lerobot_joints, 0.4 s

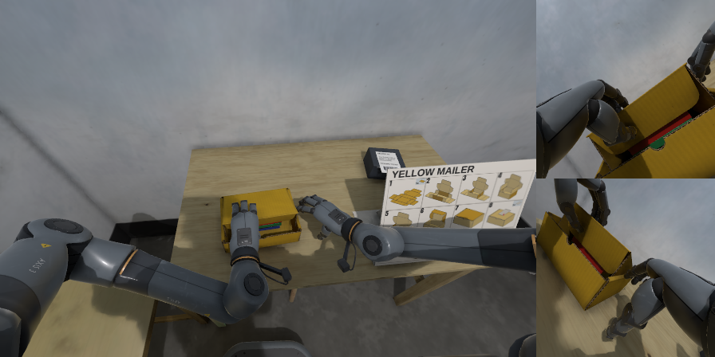R joints 43 77 -92 109 -76 -23 148, 473 -142 70, 36 27 -89, 72 53 45, 94, tips 17 -8 123, 29 103 125, 6 102 125, -18 102 121. L joints 49 40 -107 115 -35 -103 120, 457 40 121, 68 7 -73, -73 -7 -69, 31, tips 17 -25 123, 26 -72 124, 6 -72 125, -15 -76 121. Torso joints 697. Base. Head -2 49. Camera 127 -3 670, 66 -2 -75, -3 -100 0
{"right_j1.pos": 43.2, "right_j2.pos": 77.5, "right_j3.pos": -92.2, "right_j4.pos": 109.2, "right_j5.pos": -76.0, "right_j6.pos": -22.8, "right_j7.pos": 147.8, "right_grip.pos": 98, "right_thumb_x.pos": 17.0, "right_thumb_y.pos": -7.9, "right_thumb_z.pos": 123.1, "right_index_x.pos": 28.7, "right_index_y.pos": 102.6, "right_index_z.pos": 124.5, "right_middle_x.pos": 5.6, "right_middle_y.pos": 102.1, "right_middle_z.pos": 124.5, "right_ring_x.pos": -17.5, "right_ring_y.pos": 102.1, "right_ring_z.pos": 121.4, "left_j1.pos": 49.4, "left_j2.pos": 39.6, "left_j3.pos": -107.5, "left_j4.pos": 114.5, "left_j5.pos": -35.0, "left_j6.pos": -102.6, "left_j7.pos": 120.3, "left_grip.pos": 32, "left_thumb_x.pos": 16.6, "left_thumb_y.pos": -25.4, "left_thumb_z.pos": 123.2, "left_index_x.pos": 25.9, "left_index_y.pos": -72.5, "left_index_z.pos": 124.3, "left_middle_x.pos": 5.6, "left_middle_y.pos": -72.5, "left_middle_z.pos": 124.6, "left_ring_x.pos": -15.2, "left_ring_y.pos": -75.7, "left_ring_z.pos": 120.7, "t1.pos": 697.4, "forward.pos": 0.0, "left.pos": 0.0, "turn_left.pos": 0.0, "pan.pos": -1.6, "tilt.pos": 48.8}

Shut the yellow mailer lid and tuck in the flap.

{"right_j1.pos": 43.4, "right_j2.pos": 77.2, "right_j3.pos": -92.5, "right_j4.pos": 108.9, "right_j5.pos": -75.0, "right_j6.pos": -22.3, "right_j7.pos": 146.8, "right_grip.pos": 95, "right_thumb_x.pos": 16.9, "right_thumb_y.pos": -7.8, "right_thumb_z.pos": 123.8, "right_index_x.pos": 27.7, "right_index_y.pos": 97.6, "right_index_z.pos": 125.6, "right_middle_x.pos": 5.6, "right_middle_y.pos": 101.5, "right_middle_z.pos": 125.2, "right_ring_x.pos": -18.0, "right_ring_y.pos": 102.0, "right_ring_z.pos": 121.4, "left_j1.pos": 48.4, "left_j2.pos": 38.5, "left_j3.pos": -105.2, "left_j4.pos": 115.6, "left_j5.pos": -31.5, "left_j6.pos": -104.1, "left_j7.pos": 118.7, "left_grip.pos": 32, "left_thumb_x.pos": 16.6, "left_thumb_y.pos": -25.0, "left_thumb_z.pos": 122.4, "left_index_x.pos": 25.9, "left_index_y.pos": -73.6, "left_index_z.pos": 124.4, "left_middle_x.pos": 5.6, "left_middle_y.pos": -73.5, "left_middle_z.pos": 124.6, "left_ring_x.pos": -15.2, "left_ring_y.pos": -75.5, "left_ring_z.pos": 120.7, "t1.pos": 697.2, "forward.pos": 0.0, "left.pos": 0.0, "turn_left.pos": 0.0, "pan.pos": -1.5, "tilt.pos": 48.7}
